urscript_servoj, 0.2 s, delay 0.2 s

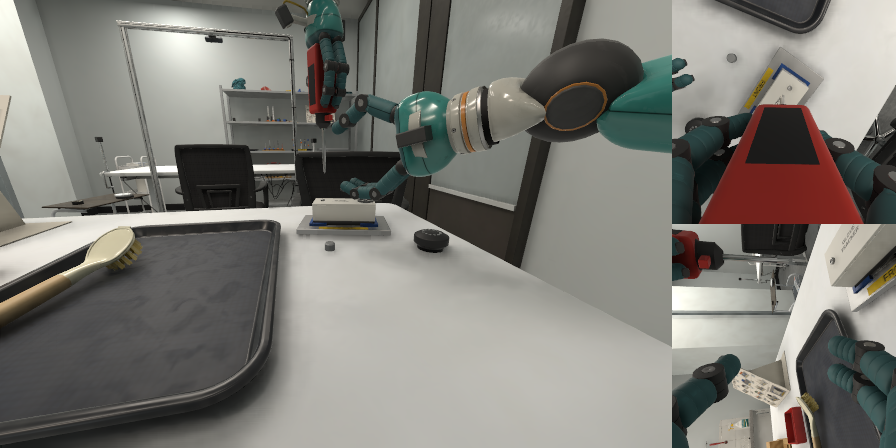R joints 88 42 -60 108 -133 23 18, 526 160 908, 31 92 -22, 3 -24 -97, 65, tips 0 -42 146, 12 41 147, -12 41 147. L joints 128 57 -73 55 -83 107 79, 642 251 1005, 0 0 -100, 63 77 0, 36, tips 0 25 145, 12 -28 146, -12 -27 146. Torso joints 353. Base. Head 22 17. Camera 178 36 919, 88 36 -30, 38 -93 0
servoj([1.5387, 0.7370, -1.0387, 1.8884, -2.3228, 0.3934, 0.3136]) # right
rq_move(123) # right
set_thumb([0.000, -0.042, 0.146]) # right
set_index([0.012, 0.041, 0.147]) # right
set_middle([-0.012, 0.041, 0.147]) # right
servoj([2.2420, 0.9964, -1.2822, 0.9622, -1.4406, 1.8665, 1.3792]) # left
rq_move(183) # left
set_thumb([0.000, 0.025, 0.145]) # left
set_index([0.012, -0.028, 0.146]) # left
set_middle([-0.012, -0.027, 0.146]) # left
set_torso([0.353])
set_base([0.000, 0.000, 0.0000])
set_head([0.3897, 0.2999])

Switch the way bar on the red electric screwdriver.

servoj([1.8276, 0.8239, -1.2609, 1.8173, -2.0542, 0.3940, 0.3781]) # right
servoj([2.2481, 0.9963, -1.2811, 0.9593, -1.4406, 1.8713, 1.3786]) # left
rq_move(214) # left
set_thumb([0.000, -0.005, 0.132]) # left
set_index([0.012, -0.002, 0.138]) # left
set_middle([-0.012, -0.003, 0.138]) # left
set_torso([0.352])
set_head([0.3920, 0.2989])
